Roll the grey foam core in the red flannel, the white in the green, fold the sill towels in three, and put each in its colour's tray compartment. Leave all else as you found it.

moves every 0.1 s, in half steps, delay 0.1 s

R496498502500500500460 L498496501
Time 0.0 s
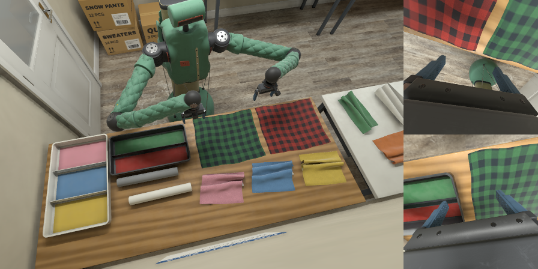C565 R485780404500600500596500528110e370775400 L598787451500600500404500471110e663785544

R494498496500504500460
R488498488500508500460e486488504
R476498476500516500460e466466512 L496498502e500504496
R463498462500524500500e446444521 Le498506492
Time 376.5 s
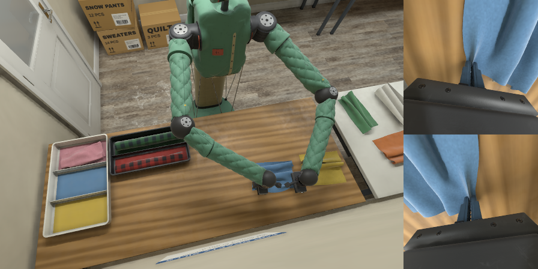C565 R579820310500600500505500400004e473721366 L632819312499600499495500600004e676748431

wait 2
R497492504 L497492504
R497480504 L498480505
R496462506 L498460505499500498500
R495444509 L497442508
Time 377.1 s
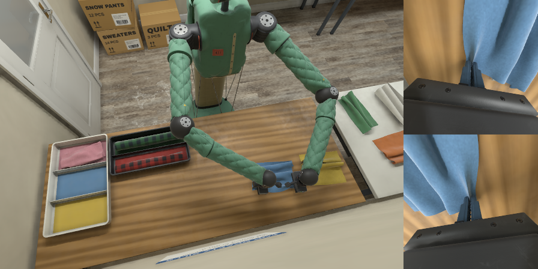C565 R579817311500600500505500400004e472718365 L632816312499600499495500600004e677747431

R496428511 L494426511
R496424511 L493424514
R499420512 L495422513500498500500e499472489
R498424510500498500500 L496422515
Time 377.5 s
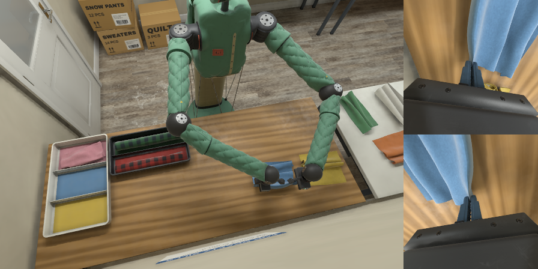C565 R579802313500600500505500400004e468710365 L631802315500600499494501600004e680741432

R498422510 L496422515502496499500
R496424511500498500500 L496422515
R497424512500496500500e505470502 L495420518500498500500
R496426511500496500500 L496420520500498500500
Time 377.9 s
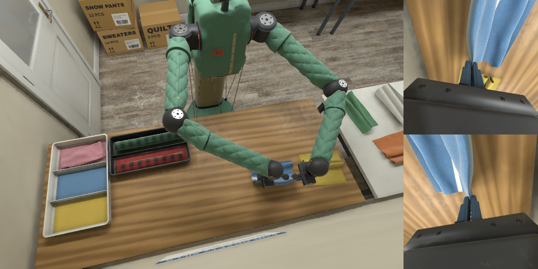C565 R579788314500600500507500400004e465702366 L631786318500600499492501600004e683734434

R498420510500496500500 L497420517500496500500
R497422508500496500500 L497424512500496500500
R495420504500496500500 L496426511500496500500
R494422501500496500500 L495422509500494500500e491472485
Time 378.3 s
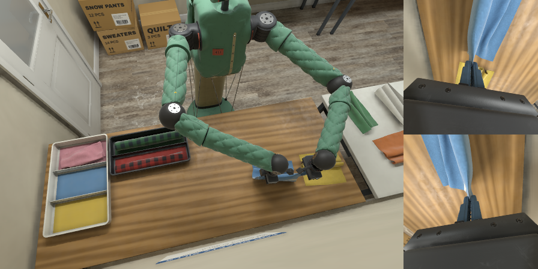C565 R579774316500600499510499400004e464695366 L631773320500600499490501599004e685730435

R492420497500494500500 L493420508502494499500e490466483
R494422496500494500500e515478504 L490420507502494499500
R492422493500494500500e517478503 L490424507500494500500
R492418488500494500500e520474504 L491420504500492500500
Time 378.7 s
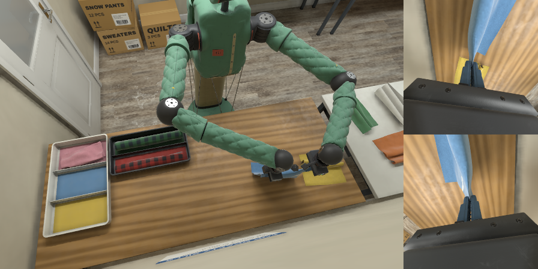C565 R578758315500600499513499401004e462688367 L629757321500600499486501599004e685722434

R491424491500494500500 L491424504500494500500
R494424492500492500500 L489424501500494500500
R492420488500494500500 L492420497500494500500
R492422488500494500500e522498499 L492424497500494500500e478458477
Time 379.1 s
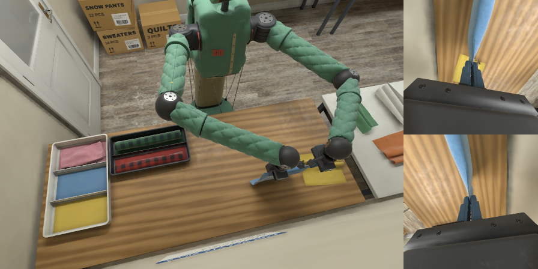C565 R577741312500600500518500402004e462679369 L628740321500600499481501598004e684714432

R494426487e528484503 L493426494500496500500e480442481
R495436489500496500500e530480504 L494432496500496500500e480448481
R496452495 L495450498e482466484
R496468497500498500500 L496466500e481476482
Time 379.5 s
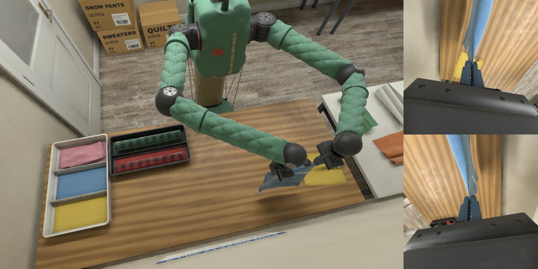C565 R576729309500600500521500402004e463675370 L627728320500600499478501598004e683705431

R497482499 L496482500e484488485
hold
hold
hold
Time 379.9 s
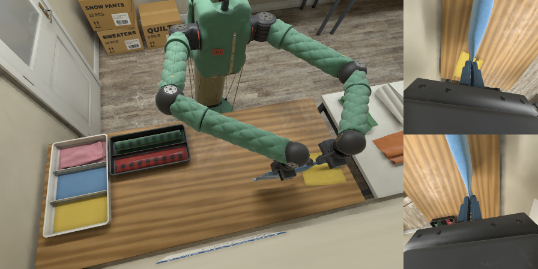C565 R576726309500600500521500402004e464673371 L627725320500600499478501598004e682701430

L497496504
hold
hold
hold
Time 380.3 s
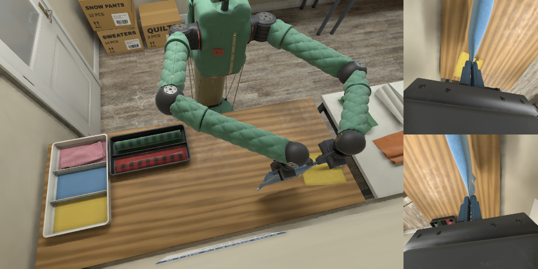C565 R576726309500600500521500402004e464673371 L627726320500600499478501598004e682701430

hold
hold
hold
L495496504
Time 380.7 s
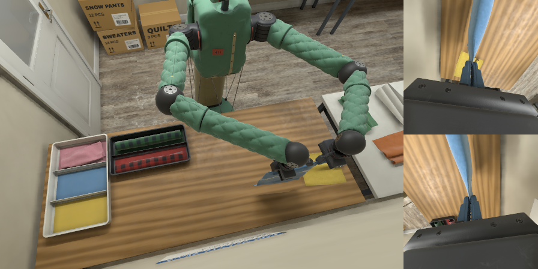C565 R576726309500600500521500402004e464673371 L627726320500600499478501598004e682701430

hold
hold
hold
hold
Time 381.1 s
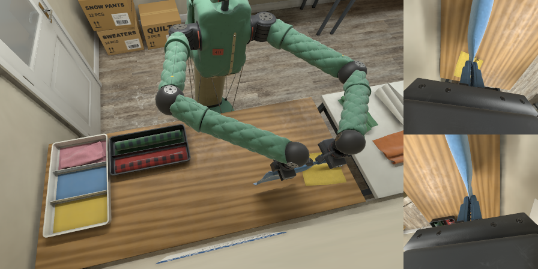C565 R576726309500600500521500402004e464673371 L627726320500600499478501598004e682701431

hold
hold
hold
hold
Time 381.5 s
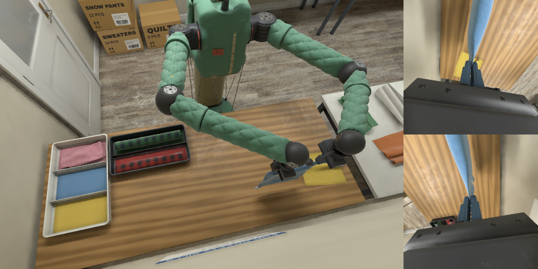C565 R576726309500600500521500402004e464673371 L627726320500600499478501598004e682701430

hold
hold
hold
hold
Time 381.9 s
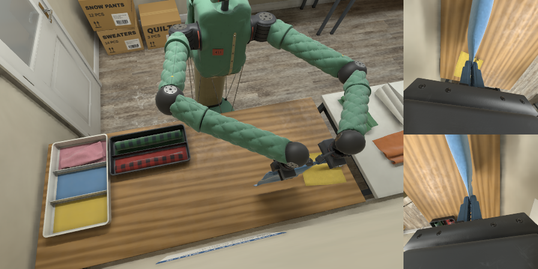C565 R576726309500600500521500402004e464673371 L627726320500600499478501598004e682701430

hold
hold
hold
hold
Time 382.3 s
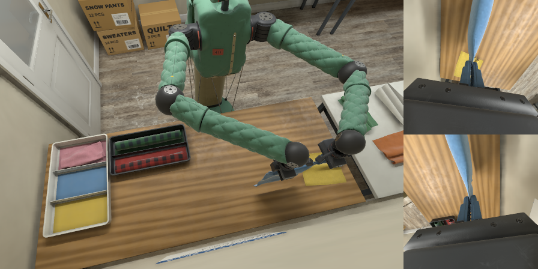C565 R576726309500600500521500402004e464673371 L627726320500600499478501598004e682701430

hold
hold
hold
hold
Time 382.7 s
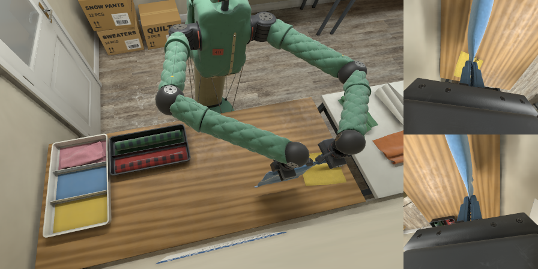C565 R576726309500600500521500402004e464673371 L627726320500600499478501598004e682701430

hold
hold
hold
hold
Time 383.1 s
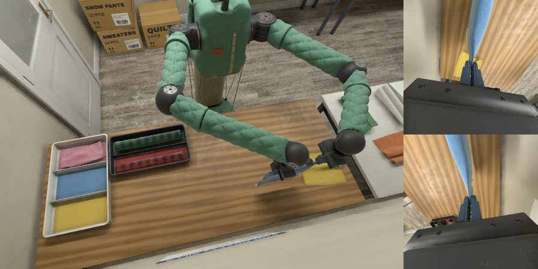C565 R576726309500600500521500402004e464673371 L627726320500600499478501598004e682701430

hold
R497508504 L497508504
R496520506 L496522506
R495540509 L494540507
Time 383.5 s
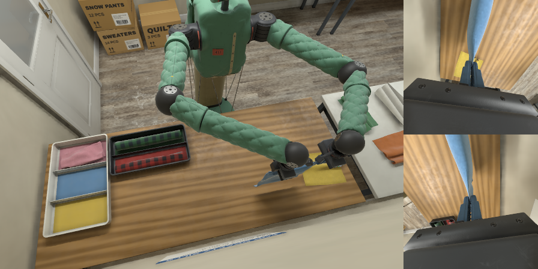C565 R576729309500600500521500402004e463674370 L627728321500600499478501598004e683702431

R493552512 L494552511
R489564525499500498500 L493560523497498499500
R488566541496500497500 L489564538e517536517
R488558554493500499500 L487556552493500499500
